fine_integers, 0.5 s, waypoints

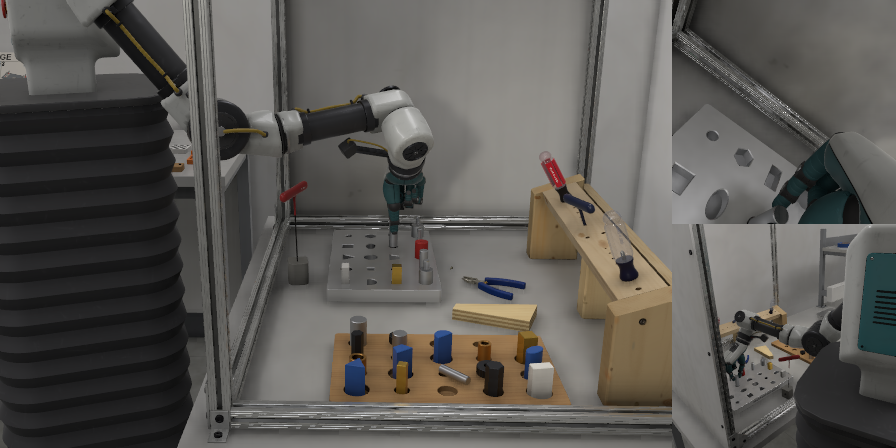R 533 -182 848, 0 3 -100, 35 94 3, 4, tips 15 33 124, 16 58 126, 7 45 62, -10 43 56, -22 42 51. Base. Camera 0 -1470 1315, 29 90 -32, 95 -31 -1
53275,-18221,84831,-5549,-30881,-509,395,1534,3289,12428,1564,5831,12610,671,4538,6228,-1046,4295,5619,-2171,4153,5130,0,0,0

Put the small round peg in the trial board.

53277,-18335,83389,-5552,-30884,-512,0,1688,4594,12024,1774,4510,12071,668,4535,6211,-1070,4327,5606,-2125,4153,5127,-1,-1,-1
